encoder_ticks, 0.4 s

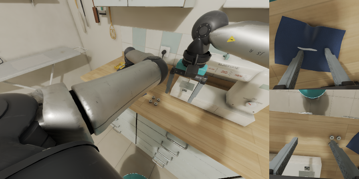R joints 96 9 -83 85 -85 98 -103, 397 57 1037, 0 0 -100, 0 100 0, 80. L joints 84 -12 96 70 93 81 114, 473 358 886, 0 0 -100, 13 99 0, 52. Torso joints 251. Camera 78 49 1307, 60 43 -67, 58 -81 0
3137,2149,1100,3019,1082,3162,878,80,3001,1911,3144,2841,3108,2965,3349,52,251

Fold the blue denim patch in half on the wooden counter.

3137,2149,1099,3019,1082,3162,878,80,3014,1891,3138,2869,3101,2976,3344,52,252
